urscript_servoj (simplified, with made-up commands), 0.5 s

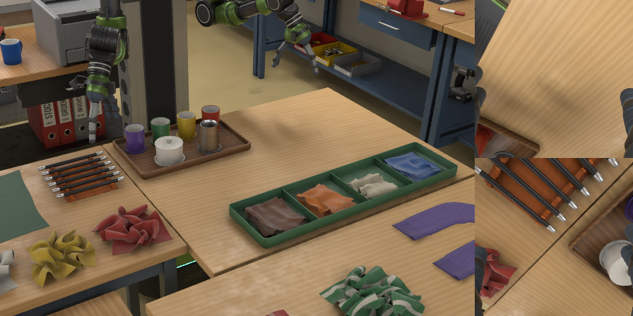R joints 24 2 116 -12 -81 -162, 473 -416 186, 0 1 -100, -73 69 1, 126, tips 0 -75 146, 12 74 147, -12 73 146. L joints 14 -19 136 -11 -78 -163, 370 313 180, 0 -1 -100, 85 53 0, 126, tips 0 75 146, 12 -74 147, -12 -74 147. Torso joints 711. Base. Camera 2008 -921 1003, -74 45 -50, 52 86 1
right: servoj([0.4130, 0.0374, 2.0304, -0.2145, -1.4063, -2.8316])
right: rq_move(0)
right: set_thumb([0.000, -0.075, 0.146])
right: set_index([0.012, 0.074, 0.147])
right: set_middle([-0.012, 0.073, 0.146])
left: servoj([0.2412, -0.3366, 2.3655, -0.1992, -1.3616, -2.8529])
left: rq_move(0)
left: set_thumb([0.000, 0.075, 0.146])
left: set_index([0.012, -0.074, 0.147])
left: set_middle([-0.012, -0.074, 0.147])
set_torso([0.711])
set_base([0.000, 0.000, 0.0000])

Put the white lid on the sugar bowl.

right: servoj([0.5334, 0.0888, 1.9757, -0.2084, -1.3998, -2.8466])
right: set_index([0.012, 0.074, 0.146])
left: servoj([0.2854, -0.3154, 2.3707, -0.1965, -1.3871, -2.8618])
left: rq_move(1)
